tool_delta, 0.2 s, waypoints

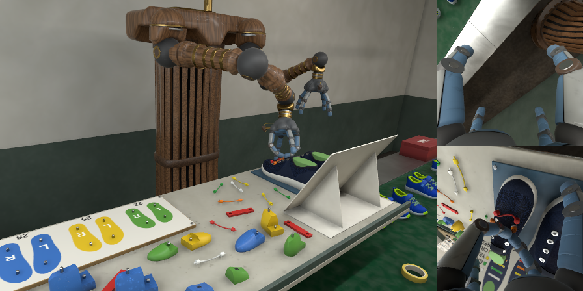R 310 465 1317, -4 87 -48, 100 7 5, 0, tips 0 -8 164, 131 0 169, -1 8 164, -131 0 169. L 559 337 1800, 0 100 0, -79 0 -62, 195, tips 0 110 179, 110 0 179, 0 -110 179, -110 0 179. Base. Camera 557, 1 31 95, 100 -4 0

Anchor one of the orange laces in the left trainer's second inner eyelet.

R503500507500500500500t500504497i500500500m500494497r501500500 L500500500 B500500500
